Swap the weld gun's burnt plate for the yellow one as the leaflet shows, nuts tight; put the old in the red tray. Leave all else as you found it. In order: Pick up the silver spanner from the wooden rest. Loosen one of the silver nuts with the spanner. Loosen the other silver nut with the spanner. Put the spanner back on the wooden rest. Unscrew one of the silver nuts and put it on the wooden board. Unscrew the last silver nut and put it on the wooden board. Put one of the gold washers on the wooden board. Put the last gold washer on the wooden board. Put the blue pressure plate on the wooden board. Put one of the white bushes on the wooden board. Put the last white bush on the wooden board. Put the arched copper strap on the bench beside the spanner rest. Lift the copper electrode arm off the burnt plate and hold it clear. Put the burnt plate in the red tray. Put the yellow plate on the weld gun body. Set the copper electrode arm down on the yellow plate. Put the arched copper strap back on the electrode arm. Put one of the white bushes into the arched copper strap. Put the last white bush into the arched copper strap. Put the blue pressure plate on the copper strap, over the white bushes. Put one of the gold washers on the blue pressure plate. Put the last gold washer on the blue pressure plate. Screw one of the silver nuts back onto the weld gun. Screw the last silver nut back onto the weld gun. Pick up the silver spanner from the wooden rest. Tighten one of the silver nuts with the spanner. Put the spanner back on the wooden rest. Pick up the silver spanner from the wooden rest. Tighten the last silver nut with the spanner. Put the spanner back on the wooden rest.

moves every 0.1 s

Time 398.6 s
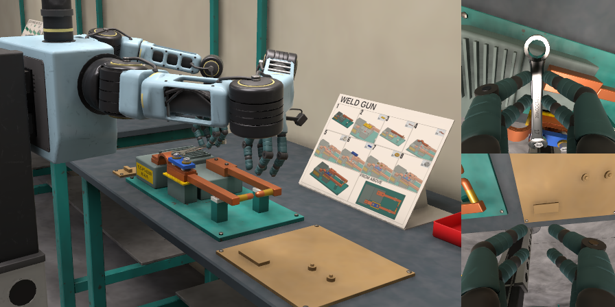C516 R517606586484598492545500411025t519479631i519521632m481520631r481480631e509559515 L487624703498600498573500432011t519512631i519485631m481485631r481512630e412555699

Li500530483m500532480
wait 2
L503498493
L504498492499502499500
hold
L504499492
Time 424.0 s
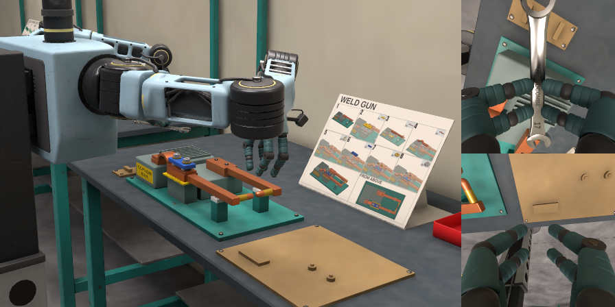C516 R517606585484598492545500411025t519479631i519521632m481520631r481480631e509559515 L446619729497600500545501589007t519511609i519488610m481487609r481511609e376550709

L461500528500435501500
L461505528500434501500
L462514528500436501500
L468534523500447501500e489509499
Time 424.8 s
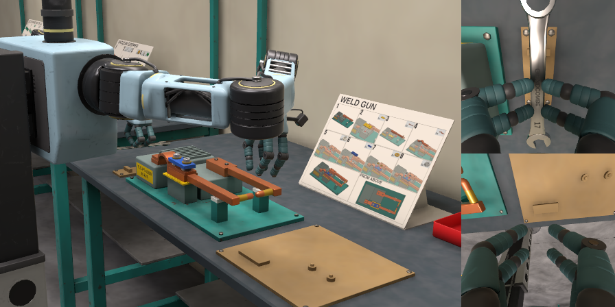C516 R517606585484598492545500411025t519479631i519521632m481520631r481480631e509559515 L429642742497600496447501585007t519511609i519488609m481488610r481511609e368557709

L498538498
L499522498
hold
hold
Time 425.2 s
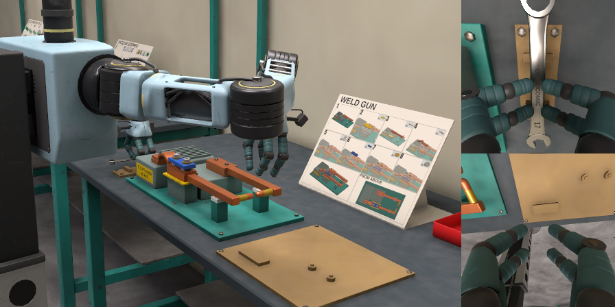C516 R517606585484598492545500411025t519479631i519521632m481520631r481480631e509559515 L429650742497600497447501585007t519511609i519488609m481487610r481511609e371561710

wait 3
L500499499
L501499498
hold
hold
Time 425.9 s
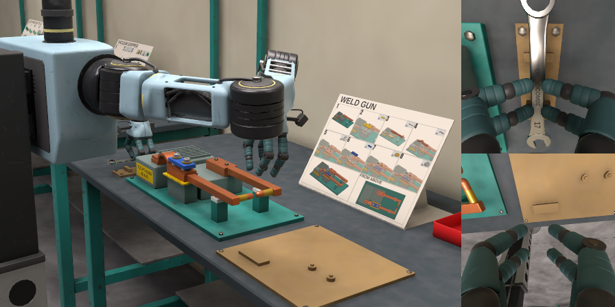C516 R517606585484598492545500411025t519479631i519521632m481520631r481480631e509559515 L429650742497600497447501585007t519511609i519488609m481487610r481511609e371561710

hold
hold
L498503499501501499500
L497507498
L497510498501501499500
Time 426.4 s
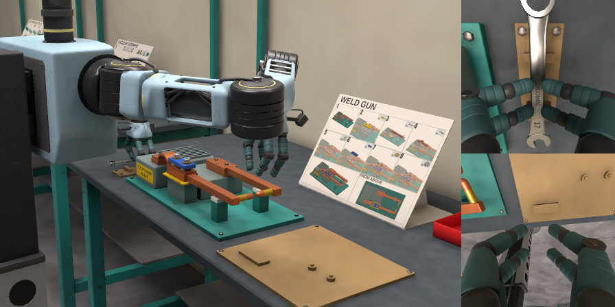C516 R517606585484598492545500411025t519479631i519521632m481520631r481480631e509559515 L429651742497600498448501585007t519511609i519488609m481487610r481511609e371561709

L498509498501501499500t500496497i500509492m500507495r500493495
L499506499t500499499i500503497m500502498r500498498
Lt500501500i500499500m500499500r500501500
Lt500503500i500496500m500496500r500503500
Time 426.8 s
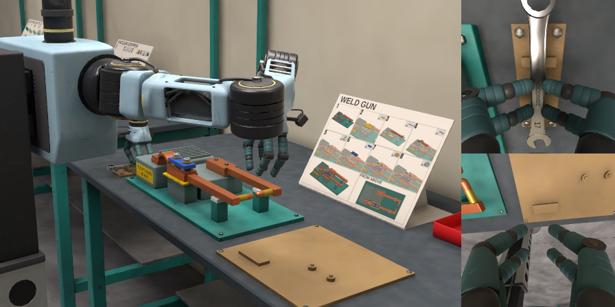C516 R517606585484598492545500411025t519479631i519521632m481520631r481480631e509559515 L429654742498600498448501586007t519511609i519488609m481487609r481512609e371562709

Lt500505500i500494500m500494500r500506500
Lt500510500i500490500m500491500r500510500
Li500493500
hold
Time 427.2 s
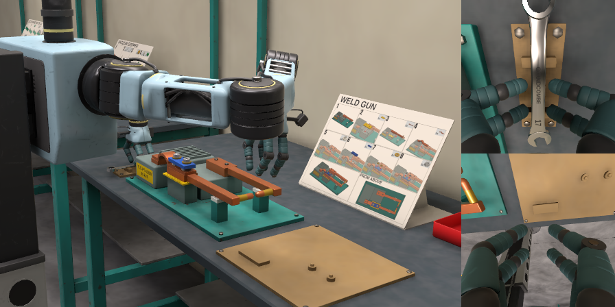C516 R517606585484598492545500411025t519479631i519521632m481520631r481480631e509559515 L429654742498600498448500586024t519520609i519480609m481480609r481520609e371562709

hold
hold
L499498499
L499492499
L499483499t500504502i500495501m500496501r500504501
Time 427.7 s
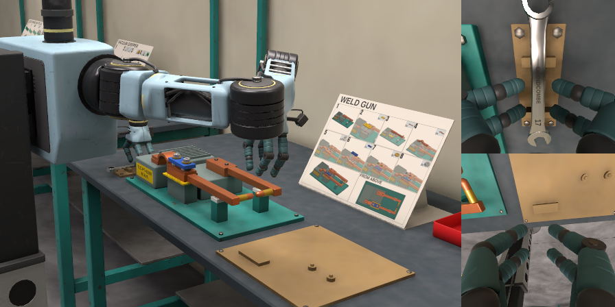C516 R517606585484598492545500411025t519479631i519521632m481520631r481480631e509559515 L429653742498600498448500586028t519522609i519478609m481478609r481522609e370562709

L499470499t500508506i500491505m500492505r500508505
L499458499t500508505i500492505r500508505
L499449499t500505503
L499445499e490482498
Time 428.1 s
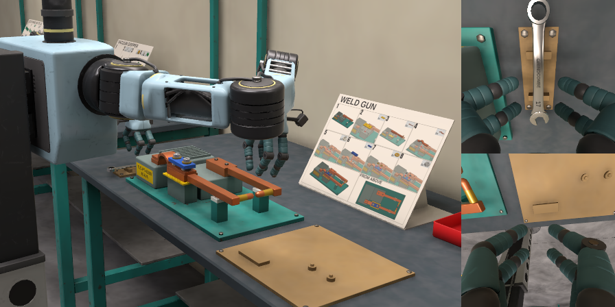C516 R517606585484598492545500411025t519479631i519521632m481520631r481480631e509559515 L429641742499600499448500586043t519530614i519471614m481471614r481529614e366558709

L500449499
L500458499
L499473499
hold
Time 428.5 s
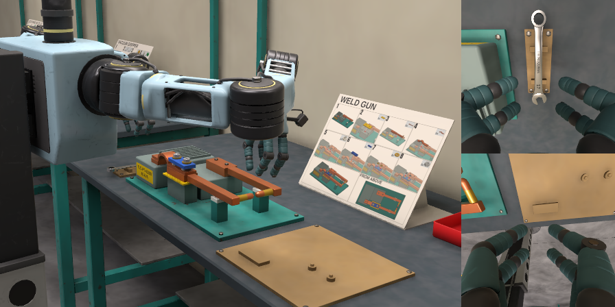C516 R517606585484598492545500411025t519479631i519521632m481520631r481480631e509559515 L429627742499600499448500586044t519530614i519470614m481470614r481530614e363554708

hold
hold
hold
hold
Lt500505505i500495505m500495505r500505505
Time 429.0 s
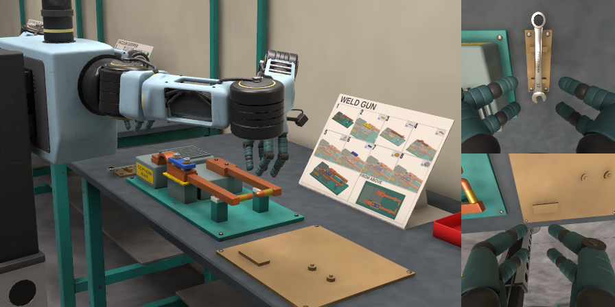C516 R517606585484598492545500411025t519479631i519521632m481520631r481480631e509559515 L429626742498600498448500586044t519530614i519470614m481470615r481530614e363553708

Lt500516513i500484513m500484513r500516513
Lt500528516i500472516m500472516r500528516
Lt500527512i500471512m500470512r500529512
Li500481506m500481506r500519506
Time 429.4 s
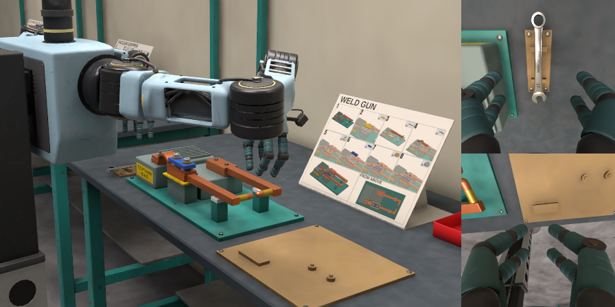C516 R517606585484598492545500411025t519479631i519521632m481520631r481480631e509559515 L429626742498600498448500586102t519560631i519442631m481442631r481558631e363553708

Lt500508501i500488501m500488501r500512501
Lt500504500
hold
L499499498t500496500i500506500m500506500r500494500
